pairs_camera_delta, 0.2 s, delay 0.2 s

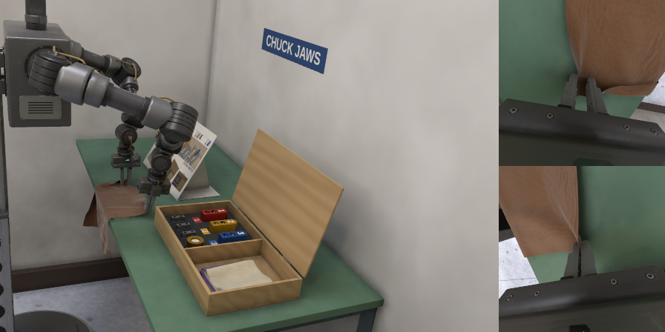R -372 151 1872, -31 85 43, 88 8 48, 2. L -511 66 2107, -10 93 36, -91 6 -42, 16. Base. Camera 880, 12 -93 -35

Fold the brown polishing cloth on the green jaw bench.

R: position x=+0 y=+0 z=+0 grip=-2 | L: position x=-6 y=+3 z=-1 rotation rx=+0.0 ry=-0.2 rz=+0.1 grip=-5 | base forward=+0 left=+0 turn_left=+0.0
